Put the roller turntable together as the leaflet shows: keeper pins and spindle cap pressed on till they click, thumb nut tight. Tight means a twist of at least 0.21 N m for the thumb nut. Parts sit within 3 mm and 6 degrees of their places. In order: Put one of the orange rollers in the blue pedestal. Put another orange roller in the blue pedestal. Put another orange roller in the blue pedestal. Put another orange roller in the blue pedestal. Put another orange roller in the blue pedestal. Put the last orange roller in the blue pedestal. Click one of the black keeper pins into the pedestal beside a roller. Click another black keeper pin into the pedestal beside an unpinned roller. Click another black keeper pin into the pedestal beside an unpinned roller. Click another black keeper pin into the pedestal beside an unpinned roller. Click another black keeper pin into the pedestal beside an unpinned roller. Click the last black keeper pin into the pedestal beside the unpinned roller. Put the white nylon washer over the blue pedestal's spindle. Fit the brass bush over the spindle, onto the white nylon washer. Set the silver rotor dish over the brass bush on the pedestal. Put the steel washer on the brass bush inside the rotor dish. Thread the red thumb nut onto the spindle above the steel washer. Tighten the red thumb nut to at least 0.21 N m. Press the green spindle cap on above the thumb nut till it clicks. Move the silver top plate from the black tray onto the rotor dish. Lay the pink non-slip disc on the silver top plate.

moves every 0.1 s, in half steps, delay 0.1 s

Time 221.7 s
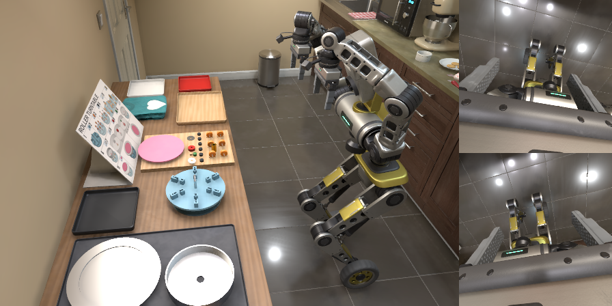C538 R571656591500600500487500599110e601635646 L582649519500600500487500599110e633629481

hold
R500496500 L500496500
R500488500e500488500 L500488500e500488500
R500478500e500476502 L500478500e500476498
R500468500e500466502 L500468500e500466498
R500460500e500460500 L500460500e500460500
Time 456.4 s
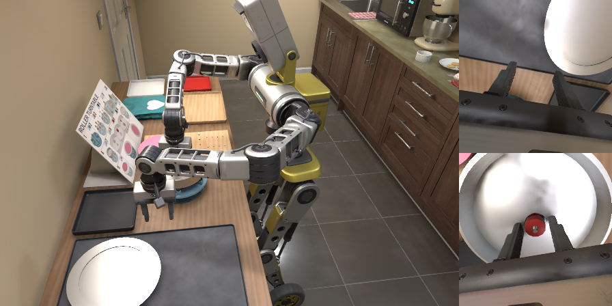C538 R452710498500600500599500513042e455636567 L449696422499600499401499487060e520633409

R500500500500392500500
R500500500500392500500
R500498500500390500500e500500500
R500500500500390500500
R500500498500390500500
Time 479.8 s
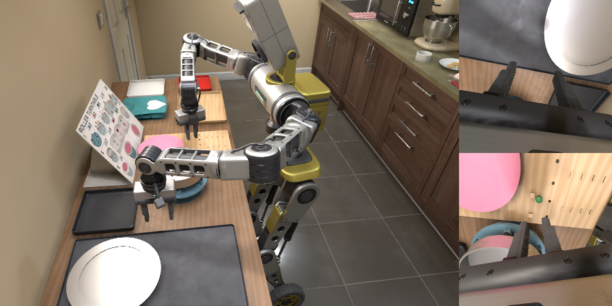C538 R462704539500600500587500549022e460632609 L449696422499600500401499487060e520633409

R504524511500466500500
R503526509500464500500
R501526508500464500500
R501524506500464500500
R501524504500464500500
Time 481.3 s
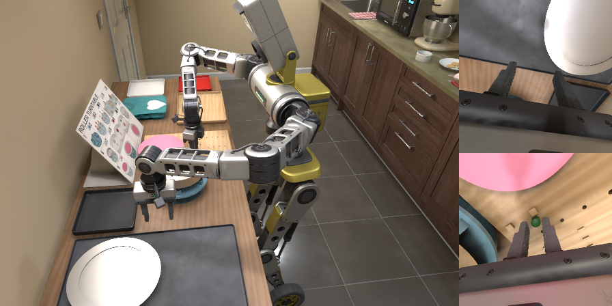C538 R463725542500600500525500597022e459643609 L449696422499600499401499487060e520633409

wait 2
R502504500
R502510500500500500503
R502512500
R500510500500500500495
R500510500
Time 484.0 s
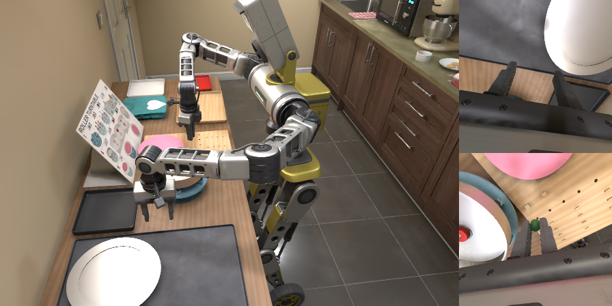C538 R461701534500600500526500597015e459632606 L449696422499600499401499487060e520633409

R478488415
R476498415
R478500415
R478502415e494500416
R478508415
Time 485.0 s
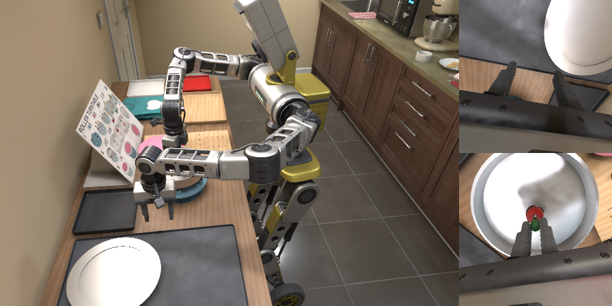C538 R452702498501600500526500597015e455633568 L449696422499600499401499487060e520633409

hold
hold
R498506500
R498512500
R498516498
R500514498
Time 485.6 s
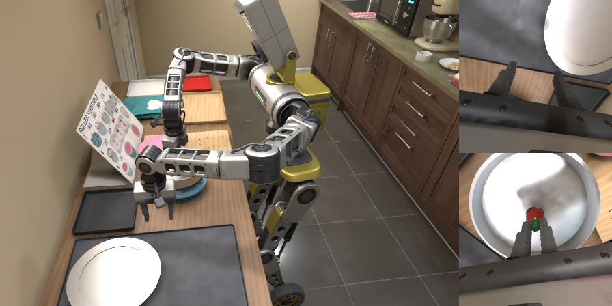C538 R452703498500600500526500597015e455634568 L449696422499600500401499487060e520633409

R500508500
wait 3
R500500500
hold
hold
R500502500
hold
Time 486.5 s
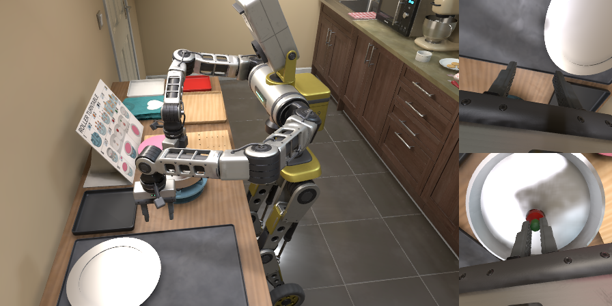C538 R452705498500600500526500597015e455635568 L449696422499600500401499487060e520633409

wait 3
R502500500
R502502500
hold
R500504500
R500504500
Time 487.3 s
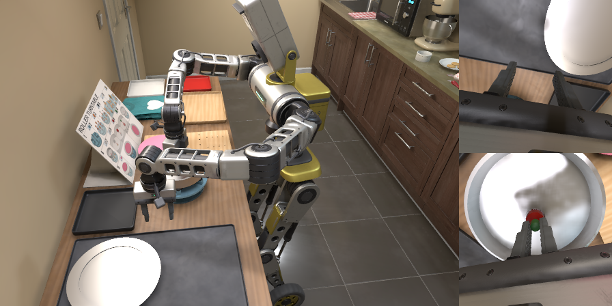C538 R452706498500600500526500597015e455635568 L449696422499600500401499487060e520633409

R500504500
R500504500
hold
hold
hold
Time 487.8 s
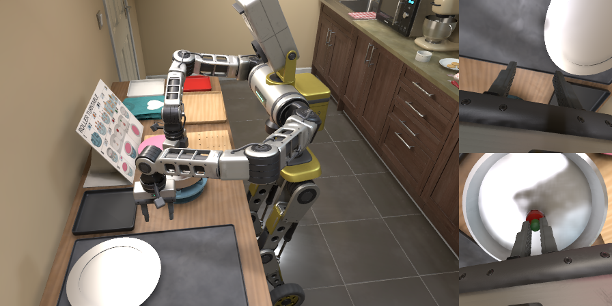C538 R452707498500600500526500597015e454636568 L449696422499600500401499487060e520633409

R500502500
hold
R500502500
R500502500
R500504500
hold
R502504500
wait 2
R500506500
R502508500
hold
R502510500
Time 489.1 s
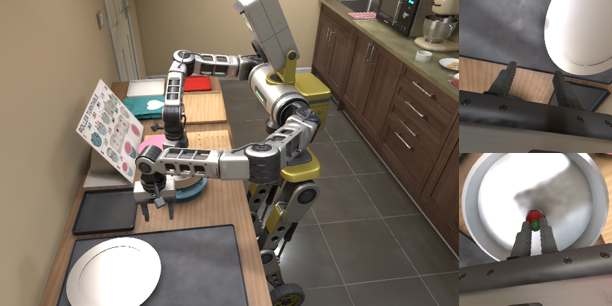C538 R452707498500600500526500597015e454636568 L449696422499600499401499487060e520633409

hold
R500512500
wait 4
R502512500
hold
R502514502
hold
R502516500
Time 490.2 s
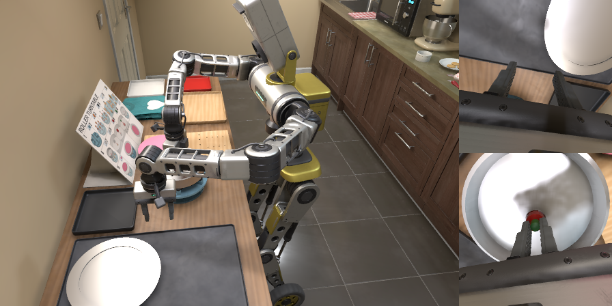C538 R452707497500600500526500597015e454636568 L449696422499600499401499487060e520633409

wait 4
R502518500
R502520500
hold
R502522500
hold
hold
R502520500
R502516500
R502514500
R502510500
R502506500
R502504500
R502502500
R502500500
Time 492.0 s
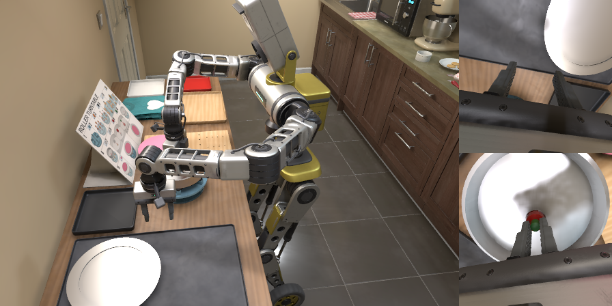C538 R452707497500600500526500597015e454636568 L449696422499600500401499487060e520633409

hold
R500498500
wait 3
R502500500500500500515
R502502500500500500513
R500502500
hold
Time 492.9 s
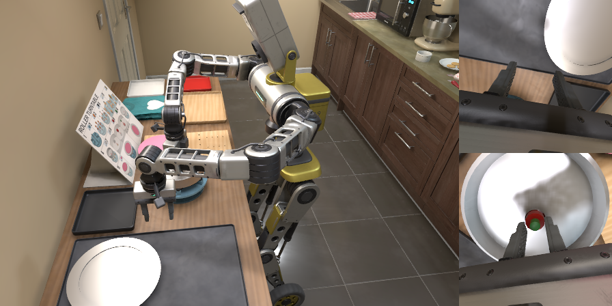C538 R452707498500600500525500597030e454636568 L449696422499600499401499487060e520633409

hold
R500500500
hold
hold
R500486500500500500508 L492528466500498500496
R500472500500500500520 L485556433500498498492
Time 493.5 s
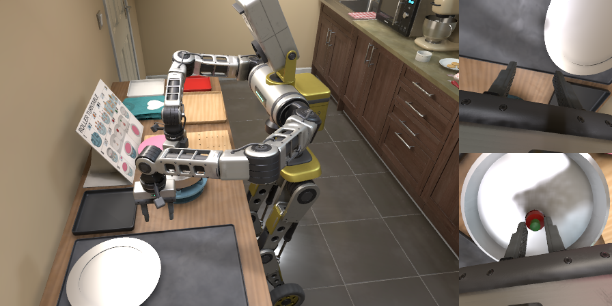C538 R452707498500600500526500597028e454636568 L449696421499600500401499487060e520633409

R500458500 L483568420500496498500
R500454500 L484562428
R502468500 L490556450500498500500e482524509
L495552473500500500496
L497548483
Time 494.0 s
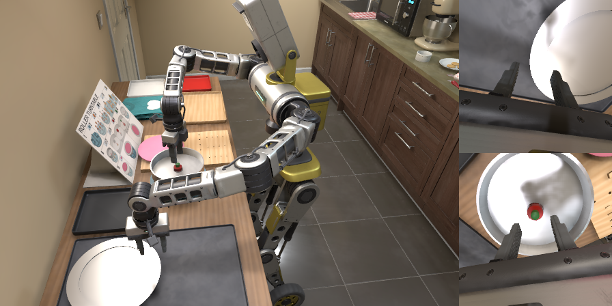C538 R452697498500600500526500597048e455632569 L446713404500600500401500485047e516642411

L500546486
L500540490
R500500500 L499534496
L498530500
L500528500
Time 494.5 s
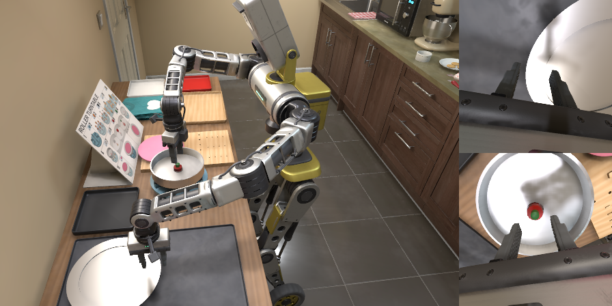C538 R452698498500600500526500597048e455631569 L445724401500600500401500485048e513647412

L500518500
hold
hold
hold
L500506500500500500503
L500510502500500500496
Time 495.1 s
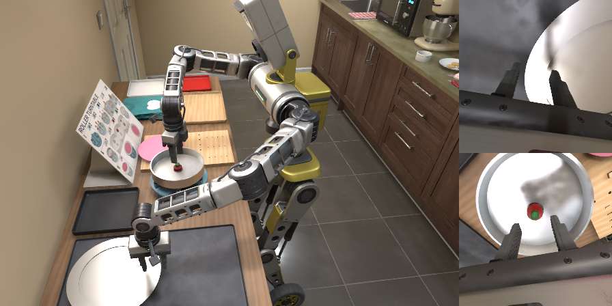C538 R452698498500600500526500597048e455631569 L445727401500600500401500485048e513649413

L500512502
L500510502
L500510500
L500508500
L500506500
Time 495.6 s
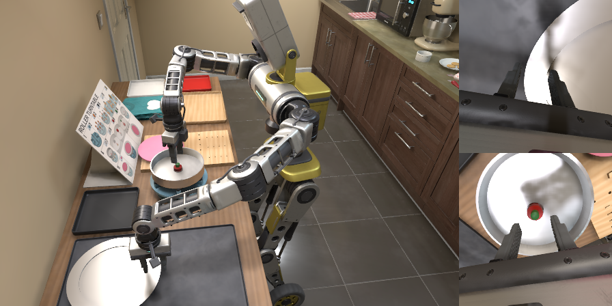C538 R452698498500600500526500597048e455631569 L445730401500600500401500485043e512651413

L500504500500500500503
L500504500500500500503
L500504500500500500496
hold
hold
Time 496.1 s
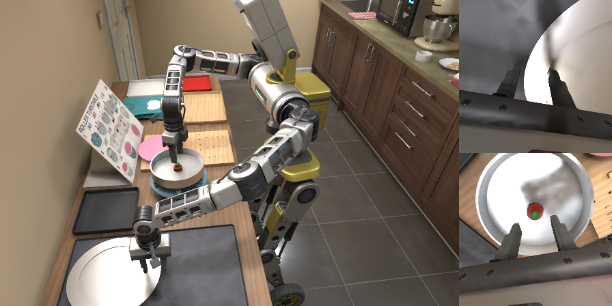C538 R452698498500600500526500597048e455631569 L445730401499600500401499485042e512651413

L500504500500500498460
L500504500500500498460
L502504500500500500490
L502504500500500500490
L502504500500500500490
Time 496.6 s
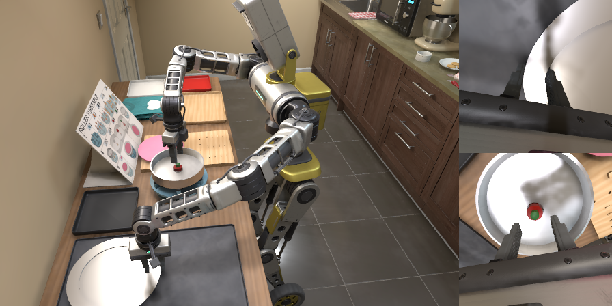C538 R452698498500600500526500597048e455631569 L445730401500600500401500485034e512651413

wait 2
L502502500
L502500500
L506498501
L514498502
L522498502
L526498502
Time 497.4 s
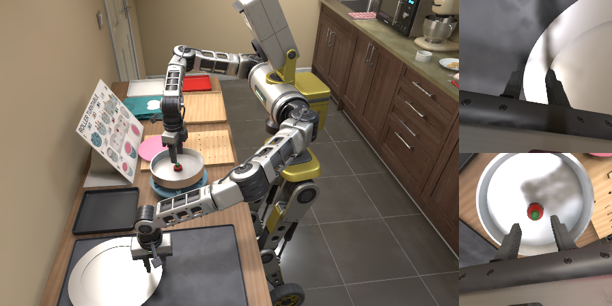C538 R452698498501600500526500597048e455631569 L447730402499600500401499485034e513650412

L532498505
L539500507500500498500
L544500505
L542498505
R500500500 L534498504
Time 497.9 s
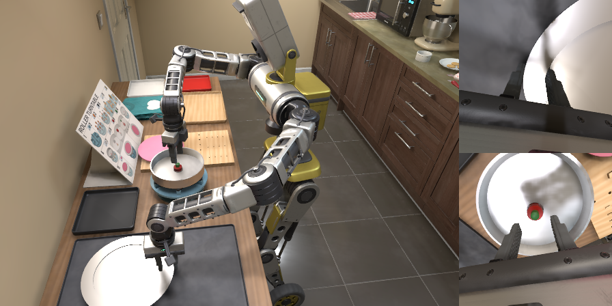C538 R452698498501600500526500597048e455631569 L457730403500600500401500485034e524648406

L524498502
hold
L504498501
hold
hold
L510498502
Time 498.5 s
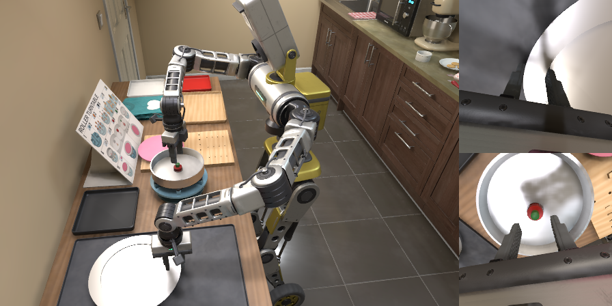C538 R452698498500600500526500597048e455631569 L460730404500600500401500485034e527647405

L522498502
L540498503
L554500505
L561500508
Re500502500 L561500508e551490484
